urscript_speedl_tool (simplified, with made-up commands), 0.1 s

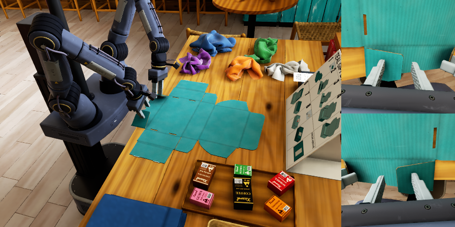R -180 758 974, 13 94 31, -37 34 -86, 50. L -128 760 1098, -13 94 -31, -36 -34 -87, 50. Base. Camera 808, -5 63 78, 100 9 0

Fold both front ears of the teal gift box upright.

right: speedl(in_tool([-0.004, 0.002, 0.061, 0.00, 0.00, 0.00]), a=5)
right: rq_move(138)
left: speedl(in_tool([-0.006, 0.005, 0.065, 0.00, 0.00, 0.00]), a=5)
left: rq_move(139)
set_base([0.000, 0.000, 0.00])
